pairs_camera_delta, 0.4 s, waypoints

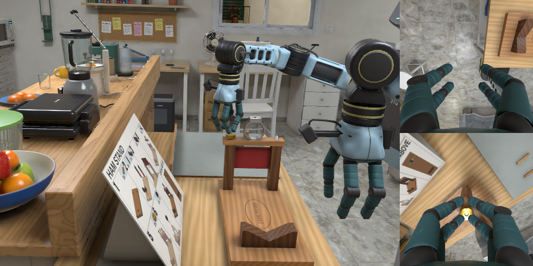R 80 -18 1143, -3 95 32, 65 -22 72, 6, tips 19 -11 131, 19 11 131, -19 11 132, -19 -12 131. L 239 109 616, -3 95 32, -2 -32 95, 46, tips 19 31 131, 19 -31 131, -19 -31 131, -19 31 131. Base. Camera 573, 3 -95 -32

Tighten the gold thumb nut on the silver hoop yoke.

R: position x=-5 y=+5 z=-16 rotation rx=+1.7 ry=-51.2 rz=-16.8 grip=+1 thumb thumb_x=+0 thumb_y=+0 thumb_z=+0 index index_x=+0 index_y=+0 index_z=+0 middle middle_x=+0 middle_y=+0 middle_z=+0 ring ring_x=+0 ring_y=+1 ring_z=-1 | L: position x=+0 y=+0 z=+0 grip=-1 thumb thumb_x=+0 thumb_y=+0 thumb_z=+0 index index_x=+0 index_y=+0 index_z=+0 middle middle_x=+0 middle_y=+0 middle_z=+0
